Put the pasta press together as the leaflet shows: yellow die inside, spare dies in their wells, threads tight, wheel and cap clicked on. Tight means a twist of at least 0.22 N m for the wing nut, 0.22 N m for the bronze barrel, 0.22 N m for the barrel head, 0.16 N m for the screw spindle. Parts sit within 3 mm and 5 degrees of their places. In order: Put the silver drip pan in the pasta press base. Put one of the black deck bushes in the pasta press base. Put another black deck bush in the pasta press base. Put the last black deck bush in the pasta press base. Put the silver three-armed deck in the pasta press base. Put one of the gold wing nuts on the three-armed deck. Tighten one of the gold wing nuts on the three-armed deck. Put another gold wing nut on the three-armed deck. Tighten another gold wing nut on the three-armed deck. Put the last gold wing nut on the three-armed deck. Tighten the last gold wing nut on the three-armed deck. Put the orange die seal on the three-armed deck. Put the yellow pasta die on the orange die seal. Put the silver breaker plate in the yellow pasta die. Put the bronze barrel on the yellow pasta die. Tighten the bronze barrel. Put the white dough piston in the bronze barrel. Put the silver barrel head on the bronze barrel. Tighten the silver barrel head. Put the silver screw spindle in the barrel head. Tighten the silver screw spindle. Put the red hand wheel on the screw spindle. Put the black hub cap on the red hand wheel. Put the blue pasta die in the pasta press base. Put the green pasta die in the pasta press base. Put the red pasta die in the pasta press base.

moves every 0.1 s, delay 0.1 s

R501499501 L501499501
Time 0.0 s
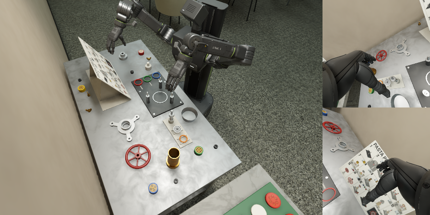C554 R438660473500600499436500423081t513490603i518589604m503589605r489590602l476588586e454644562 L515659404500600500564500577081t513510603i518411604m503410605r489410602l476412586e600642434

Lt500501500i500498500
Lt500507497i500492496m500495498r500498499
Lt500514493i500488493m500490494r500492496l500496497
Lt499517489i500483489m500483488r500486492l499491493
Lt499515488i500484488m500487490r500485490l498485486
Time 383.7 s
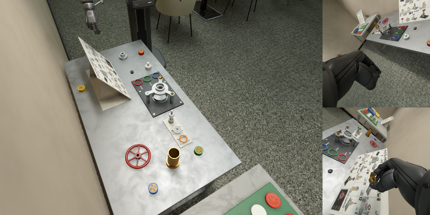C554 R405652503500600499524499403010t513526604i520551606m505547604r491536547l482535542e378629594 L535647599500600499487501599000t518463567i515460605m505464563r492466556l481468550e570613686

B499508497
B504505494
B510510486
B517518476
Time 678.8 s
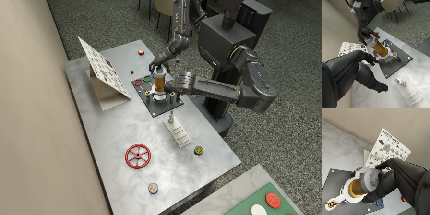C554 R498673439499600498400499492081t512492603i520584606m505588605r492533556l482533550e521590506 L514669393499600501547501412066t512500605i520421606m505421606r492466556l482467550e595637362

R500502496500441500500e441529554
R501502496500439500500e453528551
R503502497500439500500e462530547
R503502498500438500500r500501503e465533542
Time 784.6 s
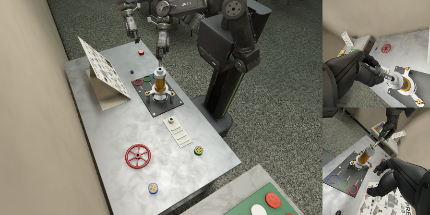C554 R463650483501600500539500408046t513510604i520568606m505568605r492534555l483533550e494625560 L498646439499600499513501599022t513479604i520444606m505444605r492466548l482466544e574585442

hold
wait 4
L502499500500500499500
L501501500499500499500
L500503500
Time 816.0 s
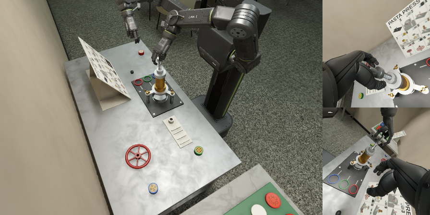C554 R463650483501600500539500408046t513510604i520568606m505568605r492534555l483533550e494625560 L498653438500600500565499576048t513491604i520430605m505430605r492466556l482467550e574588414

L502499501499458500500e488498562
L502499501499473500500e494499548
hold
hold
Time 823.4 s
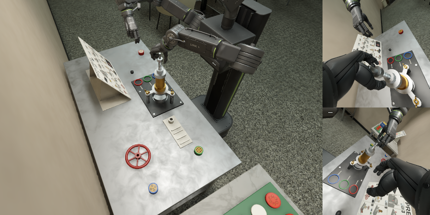C554 R463650483501600500539500408046t513510604i520568606m505568605r492534555l483533550e494625560 L498653439501600500590499456048t513491604i520430605m505430605r492466555l483467550e579603386

L502499499499440501500e510453553
L502498499499439501500e497469545
L501498499499439501500e488481541
L500498499499439502500e479489539
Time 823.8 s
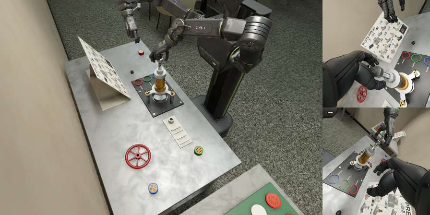C554 R463650483501600500539500408046t513510604i520568606m505568605r492534555l483533550e494625560 L498653439501600500599499512048t513491604i520430605m505430605r492466555l483467550e582592398

L500499499499439502500e475491544
L501499500499439501500e474493549
L501499501499439501500e473496554
L502499501498440500500e474498558
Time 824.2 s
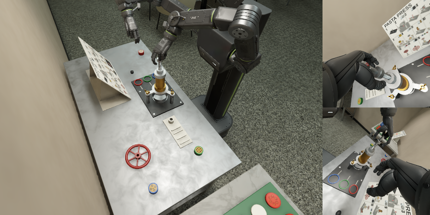C554 R463651483501600500539500408046t513510604i520568606m505568605r492534555l483533550e494625560 L498653439500600501565500576048t513491604i520430605m505430605r492466555l483467550e575588415

L502499500498448500500e480498561
L502499500499458500500e487498561
L502499500499473500500e493499547
hold
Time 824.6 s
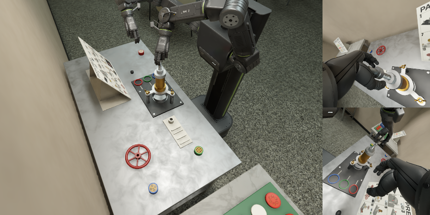C554 R463651483501600500539500408046t513510604i520568606m505568605r492534555l483533550e494625560 L498653439500600500524500597048t513491604i520430605m505430605r492466555l483467550e571588429

L502499500500494500500
Lt500497500i499502500m500502500
Lt500491500i499508500m500507500
Lt500487500i500512500m500512500
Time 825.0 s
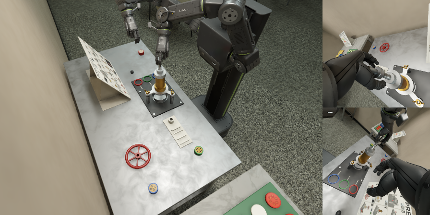C554 R463650483501600500539500408046t513510604i520568606m505568605r492534555l483533550e494625560 L498653439500600499515501599046t513489604i520431605m505431605r492466555l483467550e570587435

Li500512500m500512500
Lt500491500i500512500m500511500
Lt500501500i500499500m500499500
Lt501494499i499501499m500500499r500500499l500500499
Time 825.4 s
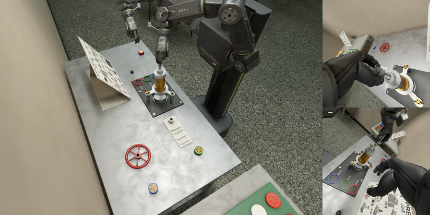C554 R463650483501600500539500408046t513510604i520568606m505568605r492534555l483533550e494625560 L498653439500600499515501599025t513481605i520443606m505443606r492466555l483467550e570587435

Lt501485496i499504498m500503498r500500497l500500498
Lt502481495i499508498m500507497
Ll500500498
Lt502481494i499511497m500510497r500500498l500500498
Lr500500498
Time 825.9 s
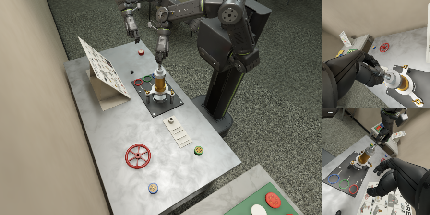C554 R463650483501600500539500408046t513510604i520568606m505568605r492534555l483533550e494625560 L498653439500600499515501599024t513479604i520443605m505443604r492466553l482467547e570587435

Lr500500498l501500498
Lt502480494r500500498
hold
Lr500500498l500500498
hold
L501499499500504500500
L501500499500511500500
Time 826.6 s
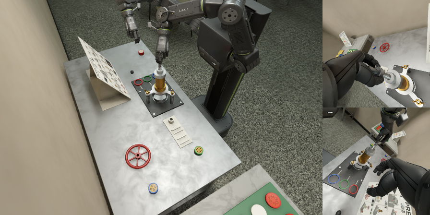C554 R463650483501600500539500408046t513510604i520568606m505568605r492534555l483533550e494625560 L498653439500600499516501599023t513479604i520444605m505444605r492466549l482467544e570587435

L501500499500523500500r500499499l500499499
L502500499500536500500
L501501499500546500500
L502500499500551500500
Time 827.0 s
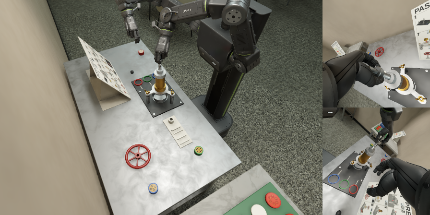C554 R463650483501600500539500408046t513510604i520568606m505568605r492534555l483533550e494625560 L498653439500600499546500589023t513479604i520444605m505444604r492466548l482466543e574586428

L501500500500554500500
L501500500500555500500r499499499l500499500
L501501500501555500500
L502500500501555501500
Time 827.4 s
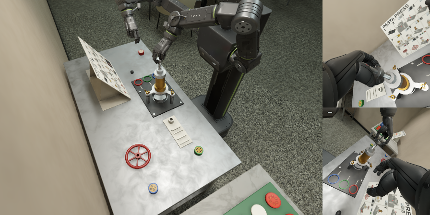C554 R463650483501600500539500408046t513510604i520568606m505568605r492534555l483533550e494625560 L498653439500600499584500555023t514479604i520444605m505444604r492465547l482465543e579586415

L502500500501554501500
L502500500501554501500
L502501499500554500500
L502500499500555500500
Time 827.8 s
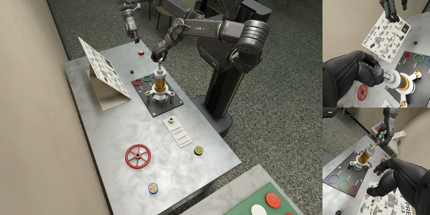C554 R463651483501600500539500408046t513510604i520568606m505568605r492534555l483533550e494625560 L498653439500600499600500499023t514479604i520444605m505444605r491465547l482465543e581594396

L501500499501555500500
L501501499501554500500
L501501499501554500500
L502500499501554500500
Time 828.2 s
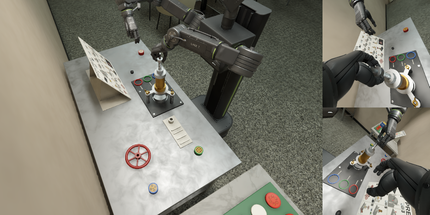C554 R463650483501600500539500408046t513510604i520568606m505568605r492534555l483533550e495625560 L498653439500600499578499438023t514479604i520444605m505444605r491465547l482465543e575614380

L502500499501555500500
L502501499501555500500
L502501499501551499500
L502501500501544499500
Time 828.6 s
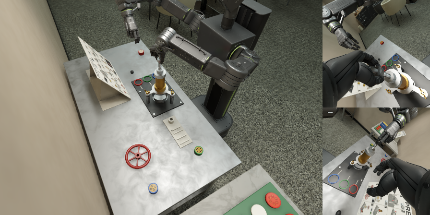C554 R463651483501600500539500408046t513510604i520568606m505568605r492534555l483533550e495625560 L498653439499600499537499407023t514478604i520443605m505444605r491465547l482465543e568624379

L502501500501532499500t499481494r500499500
L502501500501519499500
L502501500500509500500
hold
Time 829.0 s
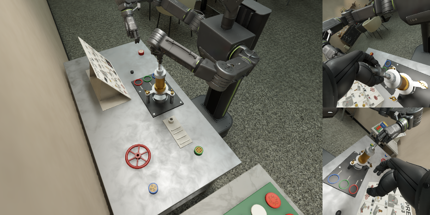C554 R463650483501600500539500408046t513510604i520568606m505568605r492534555l483533550e494625560 L498653439500600501504501400023t513478604i520443605m505443605r491464547l482465543e560628383

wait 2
L501500499500500500500t500485496i498508498m500507498
Lt500494499i499503499m500503499
Lt500501500i500499500m500499500
Lt500501500m500499500
L502500500t500502500i500499500m500498500
Lt500502500i500498500m500498500
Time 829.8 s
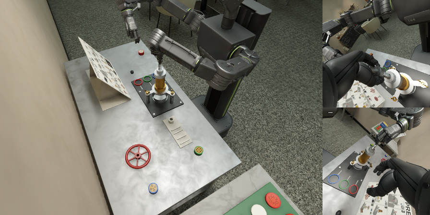C554 R463650483501600500539500408046t513510604i520568606m505568605r492534555l483533550e494625560 L498653439499600501502501400026t513480604i520441605m505441605r491464547l482465543e560628383

Lt500506500i500495500m500495500r500500501l500500501
Lt500510500i500489500m500490500l500502502
Li500491500r500502505l500502505
Lr500501503l500501503
Lr500503504
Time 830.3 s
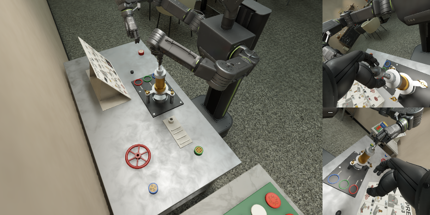C554 R463650483501600500539500408046t513510604i520568606m505568605r492534555l483533550e494625560 L498653439500600501502501400044t513489604i520432605m505432605r491465549l482467545e560628383

Lr500501503l501500501
hold
L501499500l500500501e500495503
L501498500500499499500r500500502l500500501e501490504
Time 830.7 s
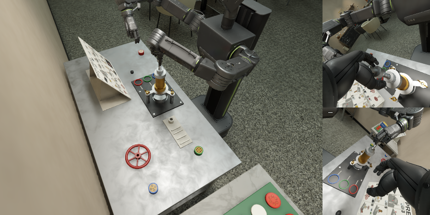C554 R463650483501600500539500408046t513510604i520568606m505568605r492534555l483533550e494625560 L498653439500600501502501400048t513491604i520430605m505430605r491467554l482467548e560627383

L501498500500492499500l500500501e506487501
L502498500500482499500l500500501e513487495
L502499500499467500500l500500501e523484489
L502499499499454500500e532477488
